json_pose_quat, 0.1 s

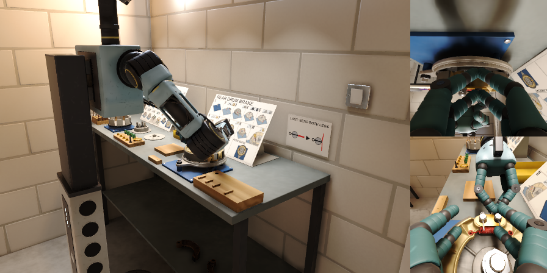R 396 7 115, -4 90 -43, 100 4 -1, 54, tips 19 -35 131, 19 35 131, -19 31 131, -19 -34 131. L 429 66 84, 3 -77 -64, 100 4 0, 0, tips 19 4 131, 19 -6 131, -19 -6 130, -19 5 131. Base. Camera -308 -1103 527, 54 79 -29, 82 -57 0
{"right": {"position": [0.396, 0.007, 0.115], "rotation": [0.387, -0.586, -0.609, -0.368], "gripper": 0.054, "thumb": [0.019, -0.035, 0.131], "index": [0.019, 0.035, 0.131], "middle": [-0.019, 0.031, 0.131], "ring": [-0.019, -0.034, 0.131]}, "left": {"position": [0.429, 0.066, 0.084], "rotation": [0.306, 0.627, 0.653, -0.293], "gripper": 0.000, "thumb": [0.019, 0.004, 0.131], "index": [0.019, -0.006, 0.131], "middle": [-0.019, -0.006, 0.130], "ring": [-0.019, 0.005, 0.131]}, "base": [0.000, 0.000, 0.000]}

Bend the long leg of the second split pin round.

{"right": {"position": [0.402, 0.007, 0.115], "middle": [-0.019, 0.036, 0.131], "ring": [-0.019, -0.035, 0.131]}, "left": {"position": [0.430, 0.065, 0.081], "rotation": [0.304, 0.628, 0.654, -0.292], "thumb": [0.019, -0.007, 0.126], "index": [0.019, 0.011, 0.122], "middle": [-0.019, 0.009, 0.123], "ring": [-0.019, -0.011, 0.123]}}
